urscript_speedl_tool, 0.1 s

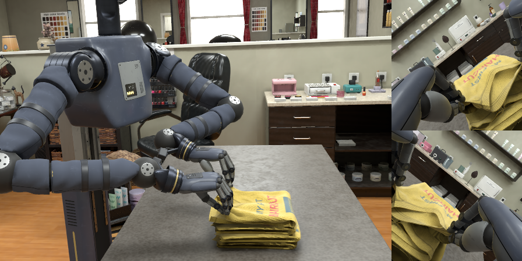R 53 428 981, 51 86 9, 85 -51 9, 0, tips 14 39 125, 23 50 125, 3 50 126, -12 47 122, -28 49 109. L 73 422 1131, 48 86 -19, -82 51 26, 0, tips 14 -41 125, 21 -53 126, 4 -45 125, -12 -47 122, -28 -49 109. Base. Camera 543, -1 23 97, 100 4 0

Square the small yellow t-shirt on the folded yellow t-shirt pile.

speedl(in_tool([-0.003, -0.020, 0.008, 0.00, 0.00, 0.00]), a=5) # right
rq_move(255) # right
set_thumb([0.000, 0.000, 0.000]) # right
set_index([0.000, 0.000, 0.000]) # right
set_middle([0.000, 0.000, 0.000]) # right
set_ring([0.000, 0.000, 0.000]) # right
set_little([0.000, 0.000, 0.000]) # right
speedl(in_tool([0.014, 0.024, 0.000, 0.00, 0.00, 0.00]), a=5) # left
rq_move(255) # left
set_thumb([0.000, 0.000, 0.000]) # left
set_index([0.000, 0.000, 0.000]) # left
set_middle([0.000, 0.000, 0.000]) # left
set_ring([0.000, 0.000, 0.000]) # left
set_little([0.000, 0.000, 0.000]) # left
set_base([0.000, 0.000, 0.00])
